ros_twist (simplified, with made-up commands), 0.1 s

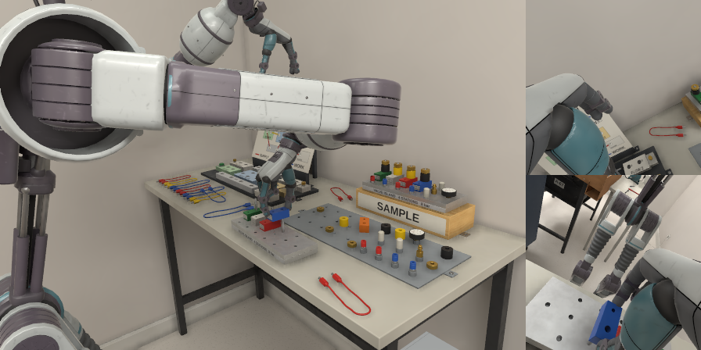R 536 -53 957, -2 -3 -100, -99 12 1, 33, tips 21 21 153, 22 93 155, 9 56 78. L 752 159 1325, 0 0 -100, -100 0 0, 119, tips 22 14 152, 30 -130 154, 6 -130 154. Camera -125 -869 1372, 58 76 -29, 78 -62 -7

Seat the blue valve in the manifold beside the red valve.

right_twist: {linear: {x: 0.000, y: -0.003, z: -0.070}, angular: {x: 0.00, y: 0.00, z: 0.00}}
right_gripper: {position: 0.018}
right_thumb: {thumb_x: 0.000, thumb_y: 0.000, thumb_z: 0.000}
right_index: {index_x: 0.000, index_y: 0.000, index_z: 0.000}
right_middle: {middle_x: 0.000, middle_y: 0.000, middle_z: 0.000}
left_twist: {linear: {x: 0.000, y: 0.000, z: 0.000}, angular: {x: 0.00, y: 0.00, z: 0.00}}
left_gripper: {position: 0.119}
left_thumb: {thumb_x: 0.000, thumb_y: 0.000, thumb_z: 0.000}
left_index: {index_x: 0.000, index_y: 0.000, index_z: 0.000}
left_middle: {middle_x: 0.000, middle_y: 0.000, middle_z: 0.000}
